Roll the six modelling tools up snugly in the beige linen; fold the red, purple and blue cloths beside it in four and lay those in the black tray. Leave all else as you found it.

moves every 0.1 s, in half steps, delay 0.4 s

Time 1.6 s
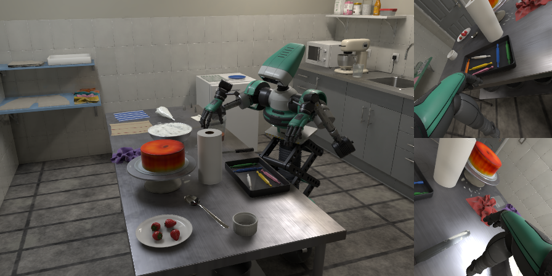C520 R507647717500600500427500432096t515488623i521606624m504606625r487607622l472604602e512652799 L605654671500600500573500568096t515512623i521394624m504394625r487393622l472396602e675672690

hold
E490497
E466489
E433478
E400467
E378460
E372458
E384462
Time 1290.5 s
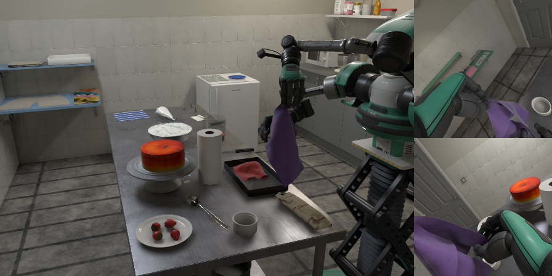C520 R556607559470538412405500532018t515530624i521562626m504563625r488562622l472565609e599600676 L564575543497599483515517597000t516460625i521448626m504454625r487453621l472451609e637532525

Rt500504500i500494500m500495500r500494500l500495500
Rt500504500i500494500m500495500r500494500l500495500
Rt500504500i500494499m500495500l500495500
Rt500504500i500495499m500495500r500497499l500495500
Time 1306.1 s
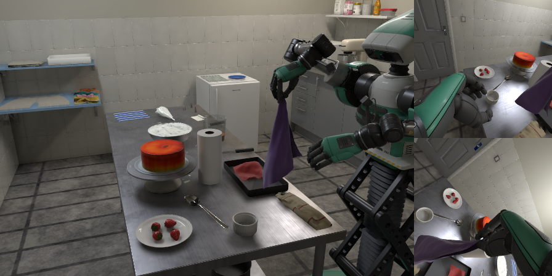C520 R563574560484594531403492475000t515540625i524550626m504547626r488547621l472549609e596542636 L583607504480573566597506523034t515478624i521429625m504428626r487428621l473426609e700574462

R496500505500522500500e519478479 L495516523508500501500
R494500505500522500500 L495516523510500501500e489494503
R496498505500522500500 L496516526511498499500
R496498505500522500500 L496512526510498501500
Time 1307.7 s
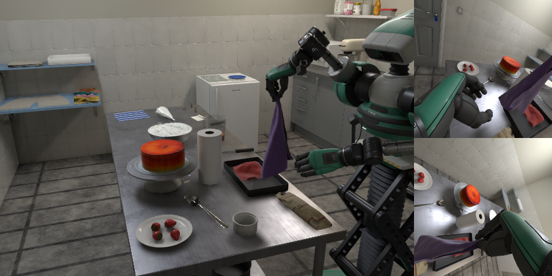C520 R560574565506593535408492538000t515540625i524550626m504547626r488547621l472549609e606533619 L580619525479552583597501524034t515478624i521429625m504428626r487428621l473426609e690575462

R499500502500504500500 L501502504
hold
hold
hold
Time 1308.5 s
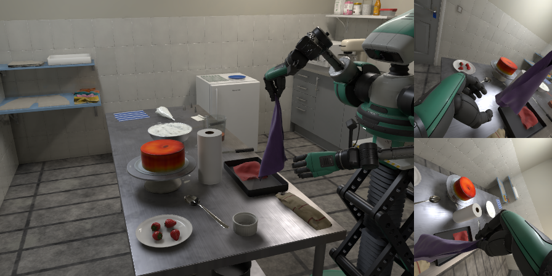C520 R559574565511594534413492548000t515540625i524550626m504547626r488547621l472549609e607533617 L579621529478548585597500524034t515478624i521429625m504428626r487428621l473426609e689577462

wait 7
L498500506500498500500t500499500m500502499r500501500l500502500
L496502511t500498500r500502500
L491502520500494500500t500492499i500503500m500503499
L489504528499492497500t500500501i500499500m500499500
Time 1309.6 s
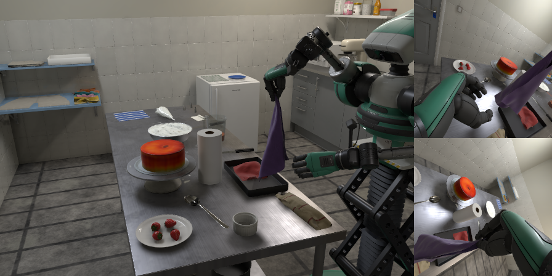C520 R559574565510594534413492548000t515540625i524550626m504547626r488547621l472549609e607533617 L579621528478548585597500524034t515478624i521429625m504428626r487428621l473426609e689577462

L487504536498490499500t500495499i500503500m500501500
L484508537498488499500t500502501i500501501m500500501e438422524
L482508536498486499500t500497499i500501500m500501500e436436530
L482508536496488499500t500503500e443456528
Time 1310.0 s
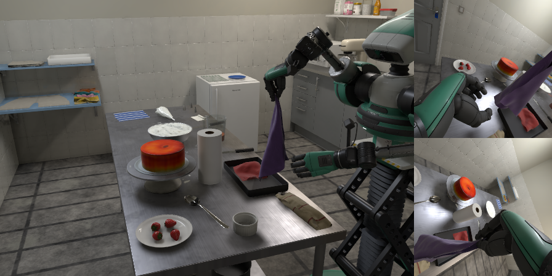C520 R559574565510593534413492548000t515540625i524550626m504547626r488547621l472549609e607533617 L577621532476548584596500528028t515473624i521430625m504431625r487430621l473428609e684571463

L485510533496492499500t500502500
L488508532498494499500
L491508529
L492506527
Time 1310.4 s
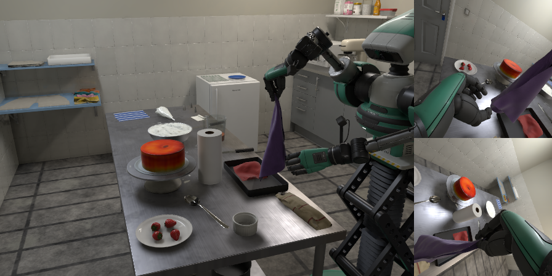C520 R559574566511594534413492548000t515540625i524550626m504547626r488547621l472549609e607533617 L574623540469549581593500536027t515473624i521431625m504431625r487430621l473428609e671558468

L490506524
L493506523
L495506522
L496504518
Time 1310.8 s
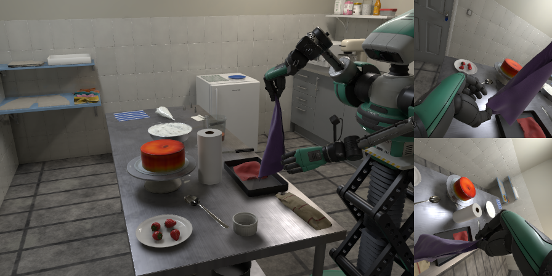C520 R559574565510594534413492548000t515540625i524550626m504547626r488547621l472549609e607533617 L571625546467550580592500539030t515475624i521431625m504431625r487430621l473428609e663555472

L496502511
L498500506
L499500504
hold
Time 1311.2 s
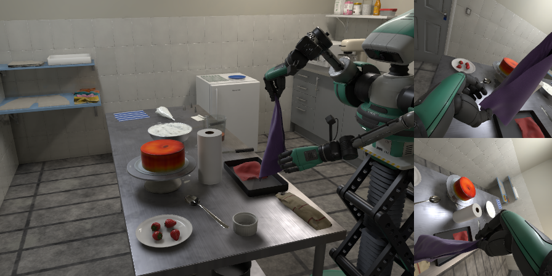C520 R559574565510594534413492548000t515540625i524550626m504547626r488547621l472549609e607533617 L570626550467550580592500539030t515475624i521431625m504431625r487430621l473428609e659555475

hold
hold
L503500499t500496500i500504500m500504500r500504500l500505500
hold
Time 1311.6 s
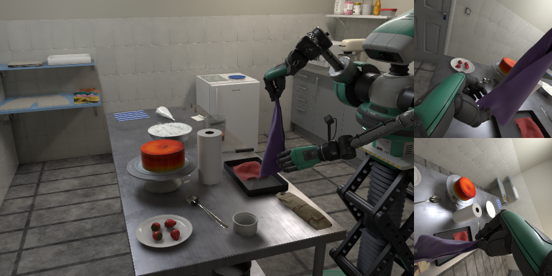C520 R559574565510594534413492548000t515540625i524550626m504547626r488547621l472549609e607533617 L569626551467550580592500539030t515475624i521431625m504431625r487430621l473428609e658555476

L504498501m500504500r500505500l500505500
Lt500497500i500504500m500504500r500505500l500504500
L504498501t500497500m500504500r500505500l500504500
Lt500497500i500504500m500504500r500505500l500504500
Lt500497500i500504500m500504500r500505500l500504500
Lt500497500i500504500m500504500r500505500l500504500
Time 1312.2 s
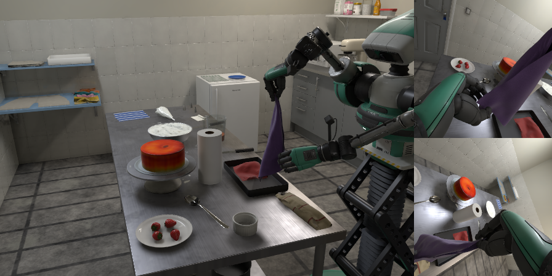C520 R559574565510594534413492548000t515540625i524550626m504547626r488547621l472549609e607533617 L570626551467550580592500539022t515472624i521434625m504435625r487435621l473433609e658554475

Lt500496500i500504500m500504500r500505500l500504500
Lt500496500i500504500m500504500r500505500l500504500
Lt500496500i500504500m500504500r500505500l500504500
Lt500496500i500504500m500504500r500504500l500504500
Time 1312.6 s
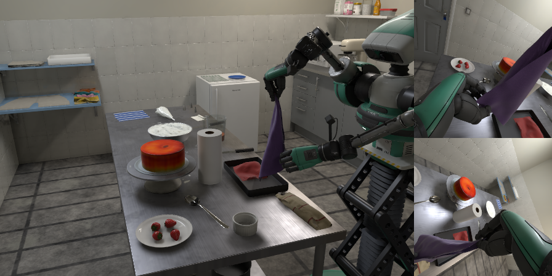C520 R559574565510594534413492548000t515540625i524550626m504547626r488547621l472549609e607533617 L570626551467550580592500539012t515468624i521440625m504441625r487442621l473439609e658554475

Lt500496500i500505500m500505500r500504500l500504500
Lt500496500i500505500m500505500r500505500l500504500
Lt499496500i500505500m500505500l500504500
Lt500495500i500506499m500504500l500504500
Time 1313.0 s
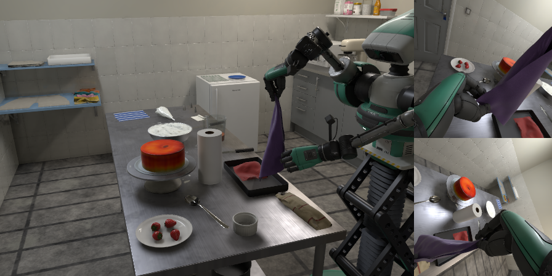C520 R559574565510594534413492548000t515540625i524550626m504547626r488547621l472549609e607533617 L570626551467550580592500539002t515463624i521445625m504446625r487448622l472444609e658554475

Lt500493500
Lt500494499i499504499m501502499
Lt501489496i498507497m501504498
Lt502482493i498511496m501506497
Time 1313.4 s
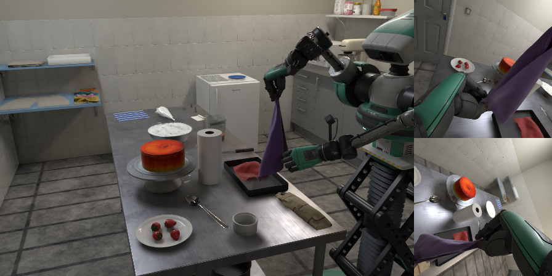C520 R559574565510594534413492548000t515540625i524550626m504547626r488547621l472549609e607533617 L570626551467550580592500539000t515462625i522448626m504451626r487453622l472449609e658554475

Lt502478491i499513495m501507497
hold
hold
hold
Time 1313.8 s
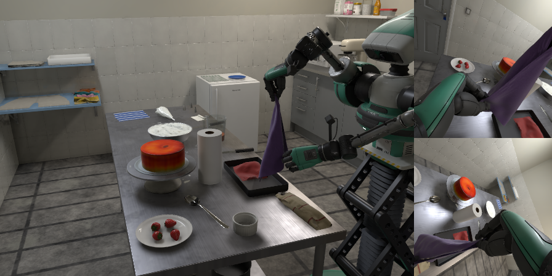C520 R559574565510594534413492548000t515540625i524550626m504547626r488547621l472549609e607533617 L570626551467550580592500539000t515462626i521450626m504451626r487453622l472451609e658554475

Li496510496
hold
hold
hold
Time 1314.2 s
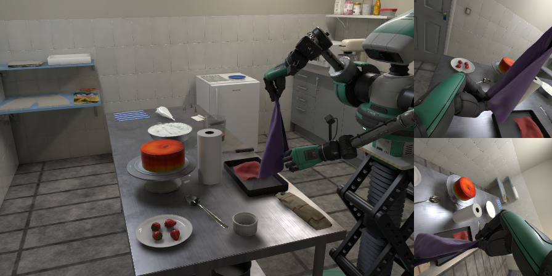C520 R559574565510594534413492548000t515540625i524550626m504547626r488547621l472549609e607533617 L570626551467550580592500539000t515460625i524452625m505452626r487453622l472451609e658554475

hold
hold
hold
hold
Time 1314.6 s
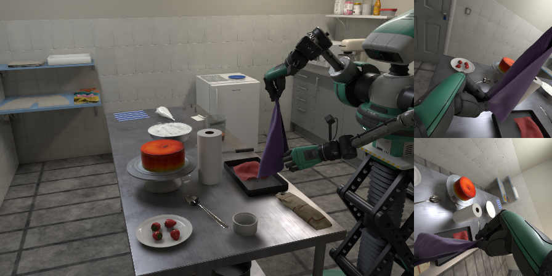C520 R559574565510594534413492548000t515540625i524550626m504547626r488547621l472549609e607533617 L570626551467550580592500539000t514460625i521451625m505452626r487453622l472451609e658554475

hold
hold
hold
hold
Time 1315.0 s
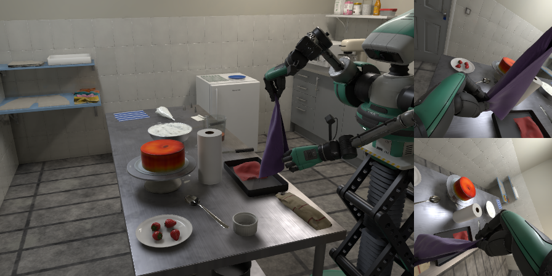C520 R559574565510594534413492548000t515540625i524550626m504547626r488547621l472549609e607533617 L570626551467550580592500539000t514460625i521451625m505452626r487453622l472451609e658554475

hold
hold
hold
hold
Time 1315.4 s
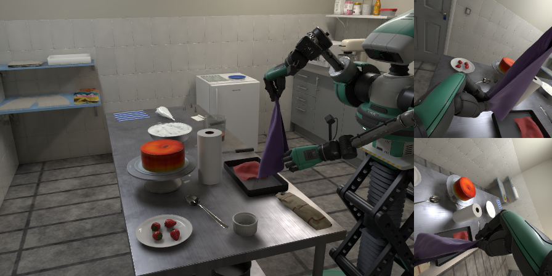C520 R559574565510594534413492548000t515540625i524550626m504547626r488547621l472549609e607533617 L570626551467550580592500539000t514460625i521451625m505452626r487453622l472451609e658554475

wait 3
R501500503498502499500 L501498498498502499500
R501500503497504497500 L502498494498506499500
R501502504495506496500 L502496492498512499500
R500506506491510495500 L504496489498518499500
R499508508490512493500 L503494484496522499500
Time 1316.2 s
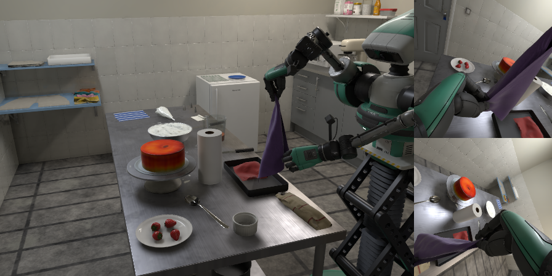C520 R559574565510594534413492548000t515540625i524550626m504547626r488547621l472549609e607533617 L570626551467550580592500538000t514460625i521451625m505452626r487453622l472451609e658554475

R499508508488514490500e493504510 L504492482494524498500
R501510509488516490500e494502511 L505492483494526498500
R501510509486516491500 L505492483496526501500
R501510509486514491500 L504492480494526500500
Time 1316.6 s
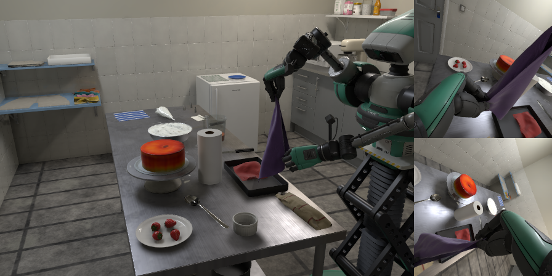C520 R560575566515595528416497554000t515540625i524550626m504547626r488547621l472549609e606534619 L571625549475552582596500529000t514460625i521451625m505452626r487453622l472451609e663559471

R501512509486514491500 L505490478494524500500
R501512509486516491500 L505488483492520499500
R501512509486516491500 L507488485487514500500
R503514509486516491500 L507486485480508502500
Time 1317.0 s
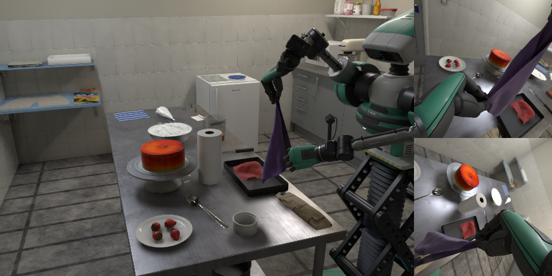C520 R560577568524596517422508562000t515540625i524550626m504547626r488547621l472549609e604534622 L573624546491555583599500511000t514460625i521451625m505452626r487453622l472451609e669571466

R506518508483518493500 L509486484478504503500
R506518508483518495500 L511484485476500503500
R507518511483518495500e495498534 L511484485473498504500
R507518511482518492500e502490532 L509482486473498504500e511464504
